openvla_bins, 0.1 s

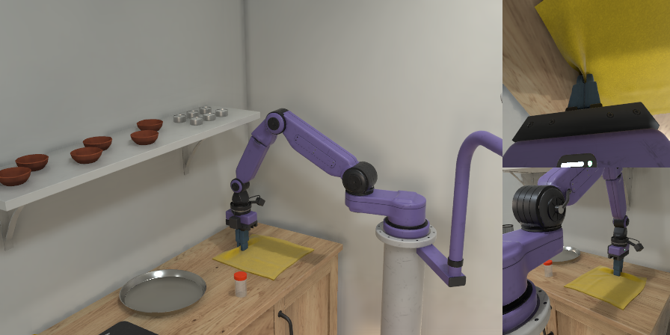R -29 259 2036, 3 95 31, 81 16 -56, 5. Camera 896, -3 -95 -31

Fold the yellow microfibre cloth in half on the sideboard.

128 127 127 128 127 129 0
